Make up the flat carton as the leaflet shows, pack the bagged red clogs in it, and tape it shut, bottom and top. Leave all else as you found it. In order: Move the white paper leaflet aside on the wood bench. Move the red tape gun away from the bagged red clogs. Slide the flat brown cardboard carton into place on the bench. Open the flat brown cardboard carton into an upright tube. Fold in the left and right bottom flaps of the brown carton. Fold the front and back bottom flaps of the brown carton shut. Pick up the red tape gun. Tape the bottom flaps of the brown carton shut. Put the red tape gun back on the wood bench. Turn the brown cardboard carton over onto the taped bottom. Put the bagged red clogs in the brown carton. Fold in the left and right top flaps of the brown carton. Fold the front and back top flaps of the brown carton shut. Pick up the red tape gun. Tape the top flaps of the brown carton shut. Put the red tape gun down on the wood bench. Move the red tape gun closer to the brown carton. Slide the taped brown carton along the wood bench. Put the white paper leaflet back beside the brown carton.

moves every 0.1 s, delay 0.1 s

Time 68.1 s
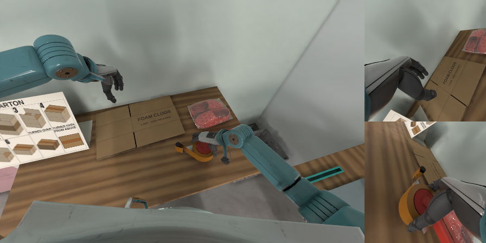C554 R526660329500600500419500559096t516490623i521609622m504606625e585604256 L442594350500600500492500400046t515484625i521423625m504423625e379547283 E504554

hold
R499498500
hold
R503498500500504500500
R510498499500512500500
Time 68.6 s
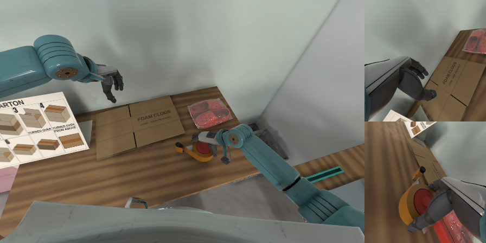C554 R526660329500600500420500560096t516490623i521609622m504606625e585604256 L442594350500600500492500400046t515484625i521423625m504423625e379547283 E504554

R515499497500518500500
R517500495500519500500t497531502m501479501
R517500496501519500500
R516500497501519499500
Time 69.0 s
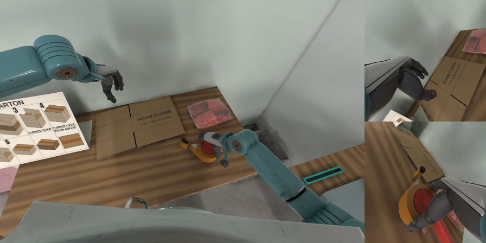C554 R532660327500600500437500578096t516490623i521609622m505606625e586606250 L442594350500600500492500400046t515484625i521423625m504423625e379547283 E504554

R516499497500519499500
R516499496500519500500
R516499496500519500500
R516499496500519499500
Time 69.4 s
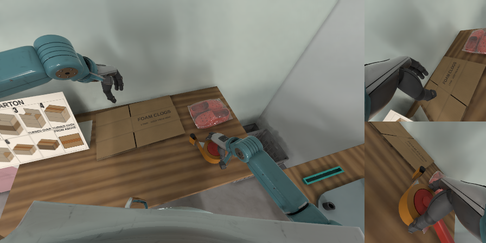C554 R539660326500600500461500592096t515490623i521609622m505606625e584608241 L442594350500600500492500400046t515484625i521423625m504423625e379547283 E504554

R516498497500519499500
R516498496500519500500t498530502i499471505
R516498496500519500500
R516498497500519499500
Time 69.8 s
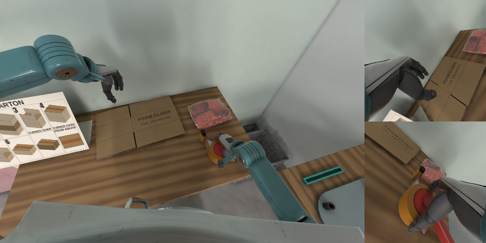C554 R546660324499600500489500599096t515490623i521608622m505606625e579611234 L442594350500600500492500400046t515484625i521423625m504423625e379547283 E504554

R516498497500519499500
R516499496500519499500e492502492
R516499496500518499500e498500495
R516498497501518500500e502499499
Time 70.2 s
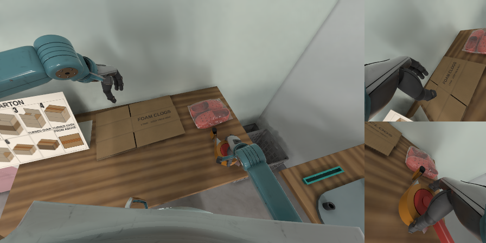C554 R553660323500600500517500598096t515490623i521608622m505606625e574612230 L442594350500600500492500400046t515484625i521423625m504423625e379547283 E504554

R516498497500519500500e501500500
R516498496500519499500t499529502m499478500e497501500
R516498497500519499500e500500502
R516498497500519500500e499500503
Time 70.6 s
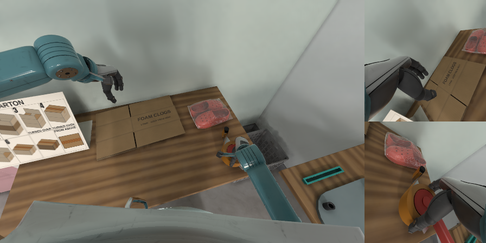C554 R560659321500600500544500590096t515490623i521608622m505606625e574612229 L442594350500600500492500400046t515484625i521423625m504423625e379547283 E504554

R517500497500519500500e499500504
R516503497500519500500e500500506
R514508498500516499500e499500506
R509514498500510499500e500500504
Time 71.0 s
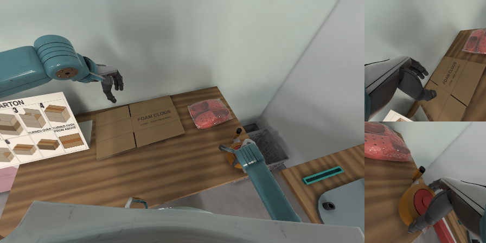C554 R567661320500600501567500574096t515490623i521608622m504606625e574612231 L442594350500600500492500400046t515484625i521423625m504423625e379547283 E504554

R504518498500505500500e502500503
R501518499e504499504
R500513500e505499505
hold
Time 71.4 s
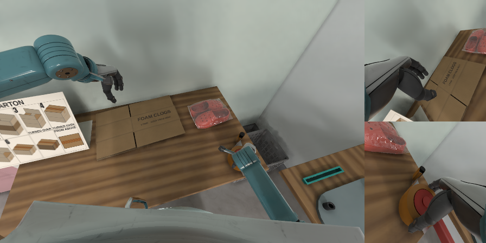C554 R569668320500600501572500569096t515490623i521608622m504606625e574612232 L442594350500600500492500400046t515484625i521423625m504423625e379547283 E504554

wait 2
R500501500t499521503i500479505m500483501
Rt500507502i500493503m500494501
Rt500499500i500501500m500501500
Ri500501499
Rt500501500i500501499m500503499
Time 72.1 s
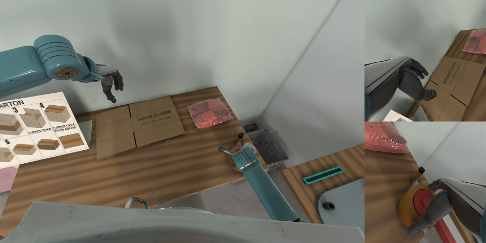C554 R569669320500600500572500569096t515485622i521610622m504607625e575612233 L442594350500600500492500400046t515484625i521423625m504423625e379547283 E504554

Rt500501501i500501499m500503499
Rt500497499i500505497m500506497
Rt500487493i500513490m500510493
Rt503481488i500518486m500511492
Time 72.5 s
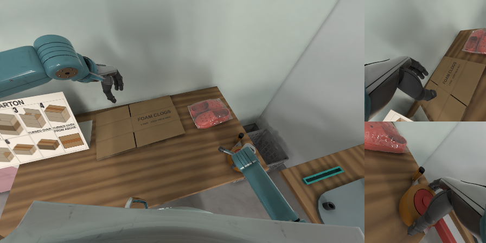C554 R569669320500600500572500569096t515484622i521613619m504612623e575612233 L442594350500600500492500400046t515484625i521423625m504423625e379547283 E504554

Rt502487491i500513490m500510493
Rt499495496i500505497
Rt498501500i500498502
Ri500496504
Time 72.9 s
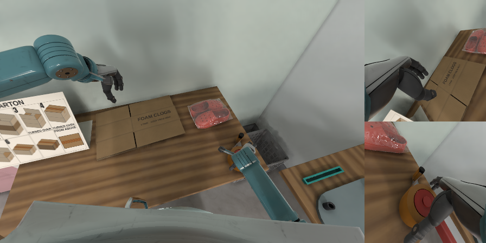C554 R569669320500600501572500569096t516470612i521628609m504623615e575612233 L442594350500600500492500400046t515484625i521423625m504423625e379547283 E504554

Ri500495504
hold
hold
hold
hold
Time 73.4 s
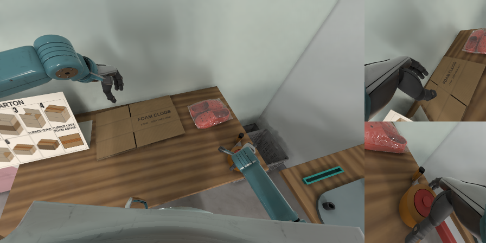C554 R569669320500600501572500569096t515470613i521623613m504623615e575612233 L442594350500600500492500400046t515484625i521423625m504423625e379547283 E504554

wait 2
R500478499
R500456499
R500447500
R500448501499499500500e506498510
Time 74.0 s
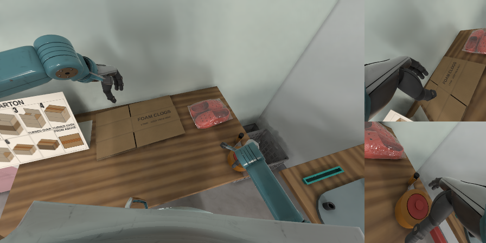C554 R569657320500600501572500569096t515470613i521623613m504623615e576611232 L442594350500600500492500400046t515484625i521423625m504423625e379547283 E504554

R498449503499496500500e508497514
R496452504499492499500e508496516
R494460506499488499500e509496516
R491467508500484500500
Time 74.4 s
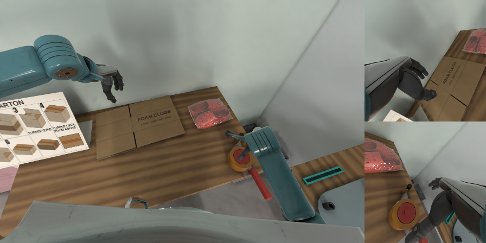C554 R568636321500600500566499575096t515470613i521623613m504623615e579610237 L442594350500600500492500400046t515484625i521423625m504423625e379547283 E504554

R491474508500482500500
R492478508500482500500
R493480508500482500500
R493482508500484500500
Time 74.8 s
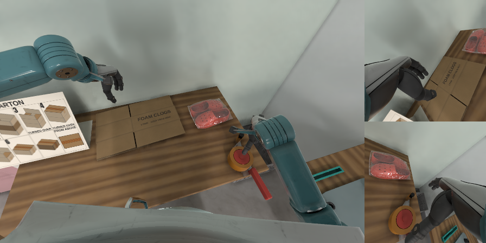C554 R564625324501600500544499590096t515470613i521623613m504623615e584608243 L442594350500600500492500400046t515484625i521423625m504423625e379547283 E504554

R496489505500490500500
hold
R500500500
R500501500500500501500
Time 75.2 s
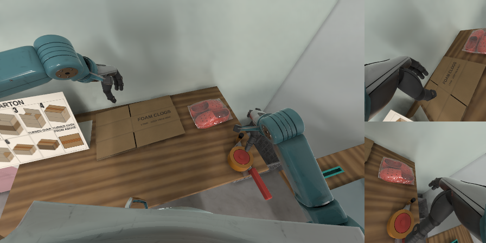C554 R563621326501600501533499594096t515470613i521623613m504623615e586607246 L442594350500600500492500400046t515484625i521423625m504423625e379547283 E504554

hold
R500500500
B500501501
B498506509
B494514524
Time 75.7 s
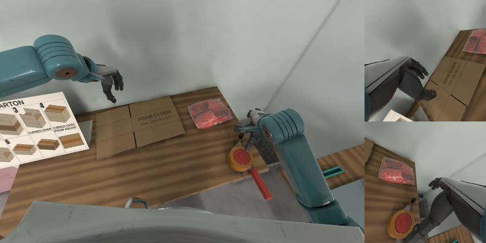C554 R563622326500600500533500594096t515470613i521623613m504623615e586607246 L442594350500600500492500400046t515484625i521423625m504423625e379547283 E504554

B490524541
B487531554
B485536562
B485537565
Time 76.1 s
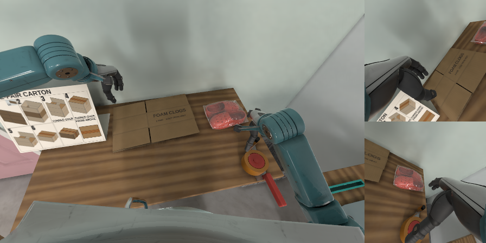C554 R562622326500600500533500594096t515470613i521623613m504623615e586607246 L441594350500600500492500400046t515484625i521423625m504423625e379547283 E504554

B485536563
B487531555
R501500499500500500500 B490524542
B494515526
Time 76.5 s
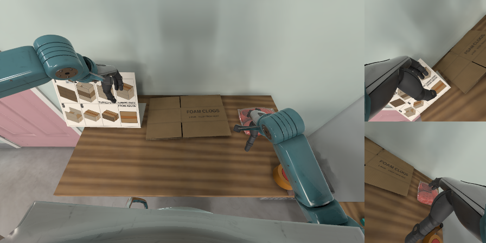C554 R563621326500600500533500594096t515470613i521623613m504623615e587607246 L442594350500600500492500400046t515484625i521423625m504423625e380547283 E504554

R503501501 B498505510
hold
hold
hold
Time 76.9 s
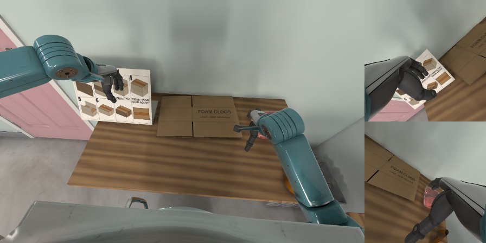C554 R563622326500600500533500594096t515470613i521623613m504623615e586607246 L442594350500600500492500400046t515484625i521423625m504423625e379547283 E504554

hold
hold
hold
hold
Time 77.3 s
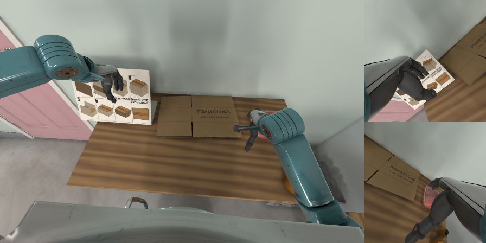C554 R563622326500600500533500594096t515470613i521623613m504623615e587607246 L442594350500600500492500400046t515484625i521423625m504423625e380547283 E504554

Lt506498500i500495500m500498501
Lt531483498i501476498m500488502
Lt550460485i503455489m500464501
Lt548440467i504449479m500437485
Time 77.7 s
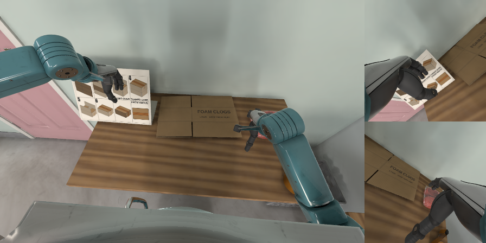C554 R563622326500600500533500594096t515470613i521623613m504623615e586607246 L442594350500600500492500400048t524481625i521416625m504420626e379547283 E504554

Lt519432455i504463480m501442480
Lt490444460i503476481m501465481
Lt484467476i502487489
Lt488487491i501493493m500493493
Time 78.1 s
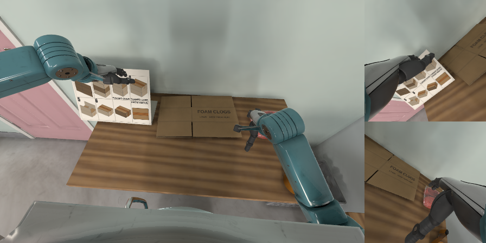C554 R563622326500600500533500594096t515470613i521623613m504623615e586607246 L442594350500600500492500400036t569410583i526364604m504354610e379547283 E504554

Lt495497499m500493493
Rt500501501i500499501m500499500 Lm500495495
Rt500505504i500495505m500497502 Li500501500
Rt501510507i500490508m500492506 Li500501500
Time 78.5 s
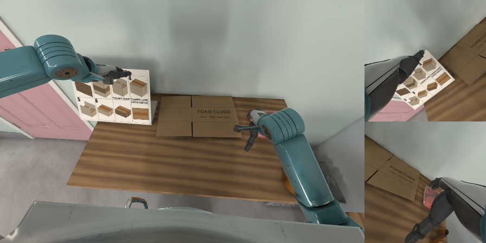C554 R563622326500600500533500594096t515471613i521622613m504623615e586607246 L442594350500600500492500400029t557396574i526359600m504347603e379547283 E504554

Rt499514508m500489508 Li500497496
Rt500513507i500487507m500488508
Rm500490505
hold
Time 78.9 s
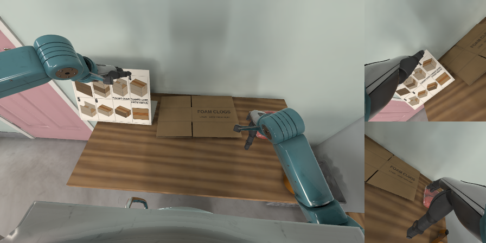C554 R563622326500600500533500594096t515484621i521612621m504613622e586607246 L442594350500600500492500400028t556396575i526360602m504347602e379547283 E504554

hold
R500501503500499500500t500504501m500498500 L502503500500501500500
R497508516502494500500t500510501i500494501m500493500 L514519502499504500500
R495515530505489500500t500515501i500489501m500488500 L527536504497508501500
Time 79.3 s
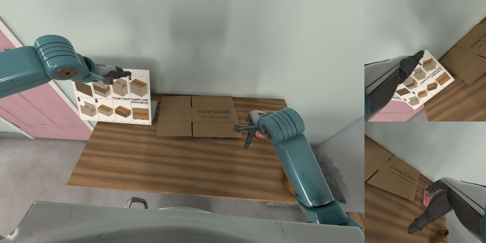C554 R563622326500600500532500595096t515488623i521606624m504607625e586607246 L442594350500600500491500400028t556396575i526360601m504347602e379547283 E504554

R495519538506486500500t500514501i500488501m500487501 L534544506496510501500
R495519539506486500500t500511500i500488500m500487500 L535545507496510501500
R494519538506486500500t500505500i500490500m500490500 L534545506497510501500
R494518538507485500500t500504500i500495500m500495500 L534546505497510501500e529520518
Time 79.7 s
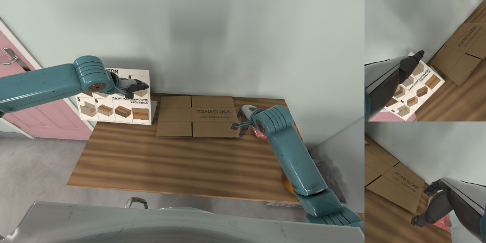C554 R560629341500600507515493599073t515504625i521593625m504592625e587605250 L455611352498600495479495402028t556396575i526360601m504347602e388555291 E504554

R494519538507485500500i500499500m500499500 L534545505497509500500e530519516
R495520537506486500500t500508500i500497500m500499500 L534545505497509500500e531520514
R496525534506487500500t500501500i500498500m500498500 L532546505498510500500
R497530530505489500500t500505500i500496500m500497500 L528548505498509501500
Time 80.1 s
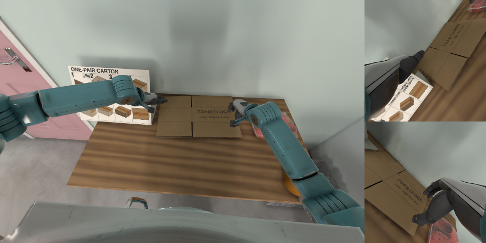C554 R558637357498599515494485599063t515509625i521587625m504587625e587602259 L469631354496599490465489407028t556396575i526360601m504347602e402564298 E504554

R498536520504493500500t500497500i500501500m500499500 L521549504498506500500
R499542510503496500500i500501500 L514552501499504500500
R500545502i500501500 L507554500
R500542499 L502550499e524521495
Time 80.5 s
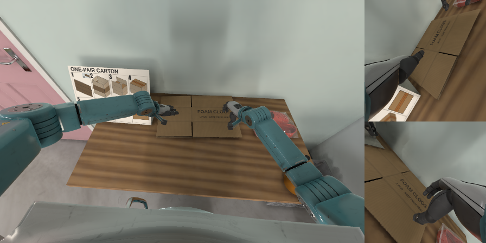C554 R557652366496598520483480596060t515510625i521585625m504585625e584600265 L478652355494599487456486411028t556396575i526360601m504347602e415574300 E504554

R500526498 L500532500
R500509499
L499501500
R500500500
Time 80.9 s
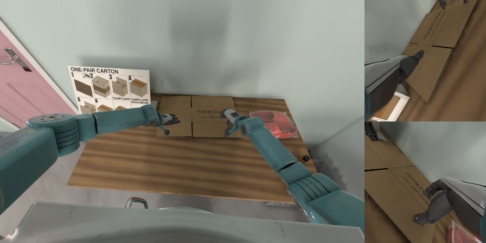C554 R557664366496598520482479596062t515509625i521586625m504586625e580601266 L479666355494599488455486412028t556396575i526360601m504347602e422580299 E504554

R500501501 L499502500
R500508501 L500509500
R500516500 L501516500
R500520501 L501519501
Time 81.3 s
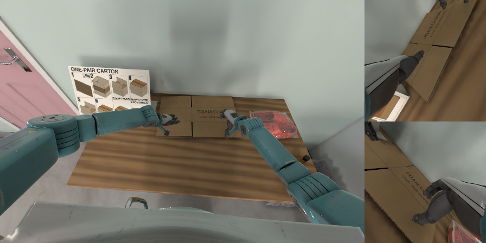C554 R557665366496598520482479596062t515509625i521586625m504586625e580600267 L479668355494599488456486411028t556396575i526360601m504347602e423581298 E504554

R501520501 L500519501
R501519502 L500520500
R500518499 L500518499
R500520489 L500513492m500501501
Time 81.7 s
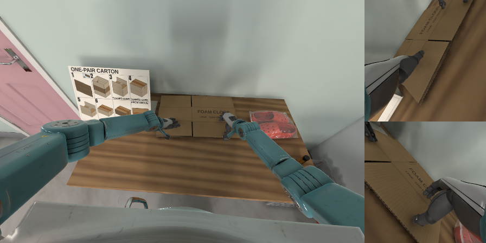C554 R557672368496598521482479596065t515506624i521586625m504586625e577599271 L479675356494599488456487411029t556396575i526360601m504346601e429584297 E504554

R501520479 L499511484i501497496
R501519470t502500501 L499508475
R500517463500501500500t504494501 L498505467496502502500m503504506
R499515458t505483502 L497504463i502503503
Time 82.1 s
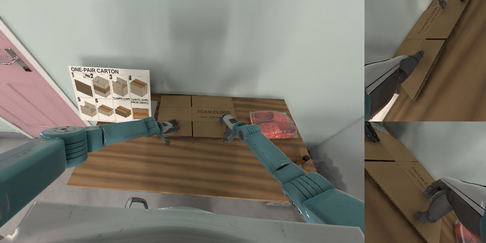C554 R557673362496598520482480596048t512523623i521586625m504586625e578602265 L480678351496599491456490411033t556396575i525356596m502341595e425587294 E504554

R500514458500501500500t505478502 L498504463i503501499m504508509e482503491
R500514460500501500500t505476502 L499505464i503500499m504510512e484503491
R500507464500502500500t501487500 L499503467497502501500i501499496e486503490
R500507460t501486500 L498504465e486504488
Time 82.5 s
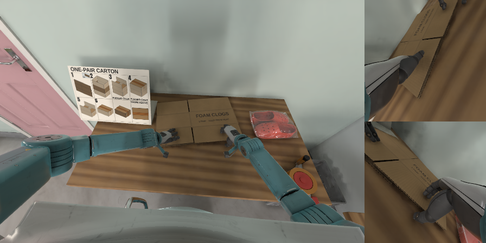C554 R556674347496598521483479596057t516514624i521585625m504586625e580608249 L479678337495599490455489412031t556396575i528358599m505344598e416589289 E504554

R500507459t500486499 L497503464m501508509e487504488
R500507460500501499500 L497503464497501502500i499499499m501509510
R501508462t499487499 L498503465i499501503m501510510
R500508462500501500500t499487499 L498504466m501510511
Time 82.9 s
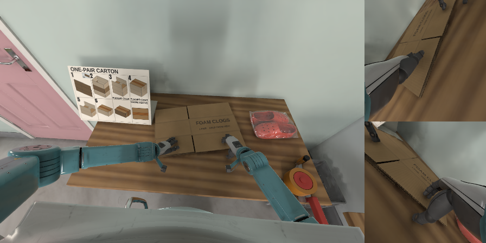C554 R556674332497598520485479597061t517510624i521585625m504586625e580610233 L478678323495599490453489412031t556396575i528357595m505344598e410591283 E504554

R501508463 L498504467497501501500i500500501
R501508467t499487499 L498504470m501509510
R501508473500501499500 L497504476497501502500i500499499m501511511
R501508483 L498504485m501511512
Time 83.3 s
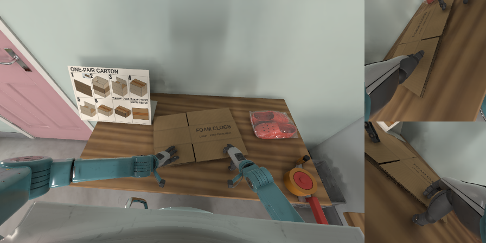C554 R555674319496598520486479597062t516509624i521585625m504586625e581610220 L478678311495599490452489413031t556396575i527357597m504344599e406593277 E504554

Lm501511512
Lm501511512
Lm502512513
R502506495 L498501497m502513513
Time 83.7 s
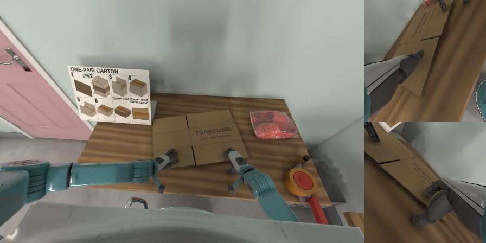C554 R555674316497598521486479597062t515508624i521585625m504586625e580609217 L478678308495599491452489413031t556396575i527357597m504345600e405594275 E504554

R502496495 L497485497e494490509
R502484496t500489499 L495468500496502502500
R504473502500501500500t500499500 L486464511496508503500m500508507
R508473506499502500500t500508501 L477471519495513505500m499493494
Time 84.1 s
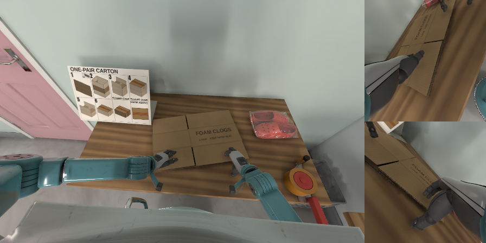C554 R556670315497598520486480597073t515498623i521585625m504586625e580609215 L476669308493599489450487415025t556396575i527357597m506357612e402590277 E504554

R516482512497504500500t500510501 L471482523495516506500m499491491
R523490517496506500500 L469488524495518506500m499491491
R528494520495507500500 L468491524495518505500m499495494
R529496521495508500500 L468491524495517505500
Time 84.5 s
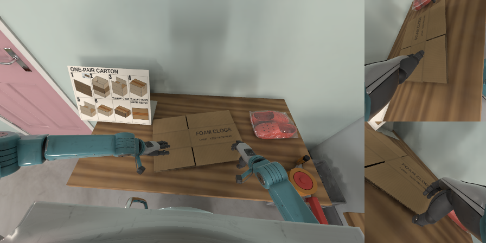C554 R563663320499599515493485599064t515507624i521585625m504586625e584608218 L463662317481597485432477430029t556396575i527357597m505349604e395577285 E504554

R530497521495508500500 L467492524495517506500
R529498520494507500500 L466492524495517506500e498475513
R529498520494507500500 L466492524495517505500e500478512
R529498520495508500500 L466492524496518505500
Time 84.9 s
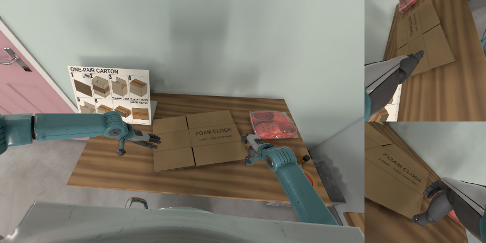C554 R576662328499600507504493600063t515508624i521585625m504586625e588608228 L449658327470594485419467451030t556396575i527357597m504347602e393567290 E504554

R528498520495508500500 L467492522496518505500
R526497519495507500500 L471493519496517505500
R517497513 L483495512497511504500
hold
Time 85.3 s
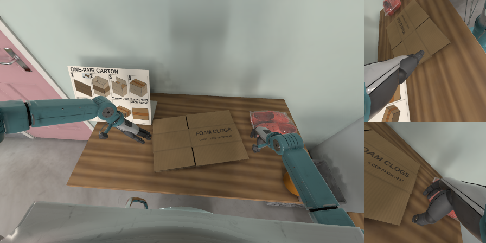C554 R588661336499600500515500599063t515508624i521585625m504586625e590606239 L435655336461591488413459474030t556396575i527357597m504347602e394561293 E504554

R501500500
L500500500
hold
hold
